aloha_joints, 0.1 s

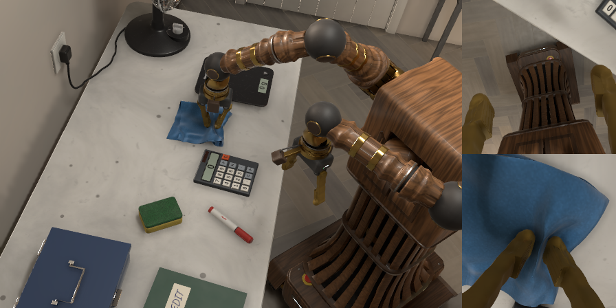R joints 136 -4 -41 104 41 -49 72, 416 -433 761, -1 0 -100, -74 67 0, 12. L joints 120 1 86 75 119 95 -106, 426 -62 920, 0 0 -100, 0 -100 0, 100. Torso joints 166. Camera 1096 444 1965, -42 -48 -77, -82 56 10
[2.099, 0.015, 1.505, 1.300, 2.078, 1.656, -1.852, 1.00, 2.376, -0.076, -0.721, 1.815, 0.718, -0.864, 1.264, 0.12, 0.166]

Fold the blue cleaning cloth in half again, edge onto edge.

[2.098, 0.015, 1.505, 1.300, 2.078, 1.656, -1.852, 1.00, 2.384, -0.076, -0.722, 1.819, 0.719, -0.863, 1.261, 0.06, 0.166]
